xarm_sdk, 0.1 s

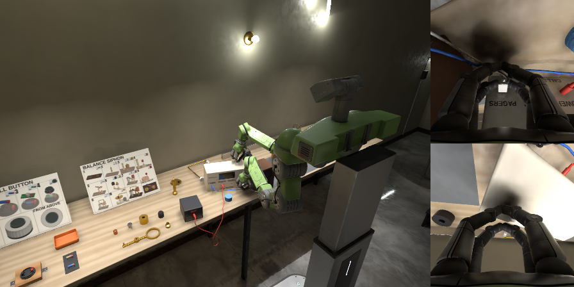R 703 18 169, 27 5 -96, -18 98 0, 0, tips 18 -5 145, 18 4 145, -18 5 146, -18 -5 146. L 567 52 36, 35 -8 -93, 28 96 2, 0, tips 18 4 145, 18 -6 146, -18 -12 145, -18 16 146. Base. Camera -576 934 1085, 77 -45 -45, -51 -86 -1
right.set_servo_cartesian([702.9, 18.4, 169.0, -179.9, 15.7, -169.7])
right.set_gripper_position(0)
right.move_thumb(18.0, -5.1, 145.3)
right.move_index(18.4, 4.1, 145.4)
right.move_middle(-18.4, 5.0, 145.6)
right.move_ring(-18.4, -4.6, 145.7)
left.set_servo_cartesian([567.1, 52.3, 35.8, 178.7, 21.2, 163.0])
left.set_gripper_position(0)
left.move_thumb(18.4, 3.7, 145.0)
left.move_index(18.4, -5.8, 145.6)
left.move_middle(-18.4, -11.8, 145.2)
left.move_ring(-18.4, 15.6, 145.7)
base.move(0.0, 0.0, 0.0)

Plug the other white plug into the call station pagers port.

right.set_servo_cartesian([699.6, 16.7, 148.5, -180.0, 14.9, -169.7])
right.move_thumb(18.7, 16.5, 133.2)
right.move_index(18.4, -27.8, 124.3)
right.move_middle(-18.4, -25.8, 125.2)
right.move_ring(-18.4, 26.2, 125.2)
left.set_servo_cartesian([572.8, 50.5, 37.1, 178.8, 21.0, 163.0])
left.move_thumb(18.4, -16.1, 133.3)
left.move_index(18.4, 24.2, 125.6)
left.move_middle(-18.4, 18.8, 127.5)
left.move_ring(-18.4, -16.3, 128.5)
base.move(0.0, -0.2, 0.0)
